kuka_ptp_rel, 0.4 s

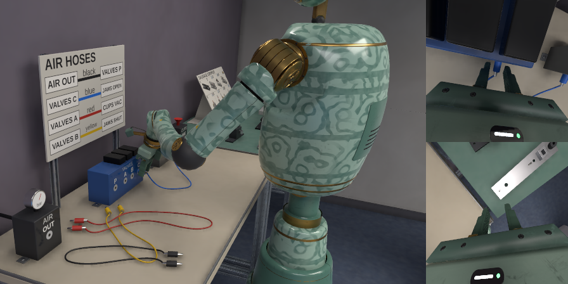R joints -20 66 4 128 71 -94 71, 338 -429 149, 30 -16 -94, -17 -98 11, 34. L joints 34 25 -43 87 55 -91 81, 523 189 58, 35 -4 -94, 26 -95 14, 30. Torso joints 433. Base. Camera -381 1147 625, 52 -79 -32, -82 -56 6

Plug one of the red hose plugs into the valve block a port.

R: PTP_REL {A1 0.08, A2 0.01, A3 -0.08, A4 0.03, A5 0.00, A6 -0.06, A7 0.07}
L: PTP_REL {A1 -2.76, A2 7.98, A3 5.01, A4 16.89, A5 10.61, A6 -15.24, A7 11.38}
